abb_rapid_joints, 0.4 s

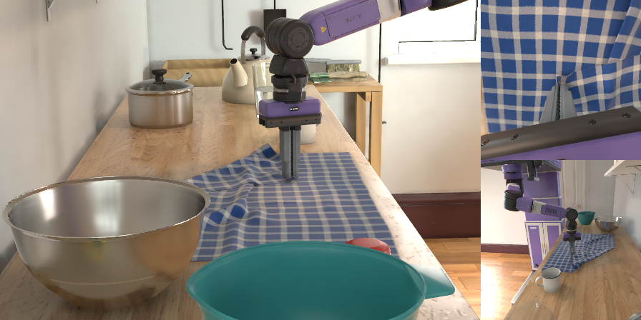R joints -21 79 -105 88 -100 74 -85, 566 482 14, 0 0 -100, -28 96 0, 3. Torso joints 544. Camera -946 603 424, 97 -2 -25, -2 -100 -2
MoveAbsJ [-20.5,79.3,-105.3,87.6,-100.3,74.5,-85.3], vmax, fine, tool0;
g_MoveTo 2.8;
Set_torso [544.3];

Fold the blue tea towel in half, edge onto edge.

MoveAbsJ [-20.9,80.7,-104.0,87.0,-98.8,75.4,-85.8], vmax, fine, tool0;
g_MoveTo 5.4;
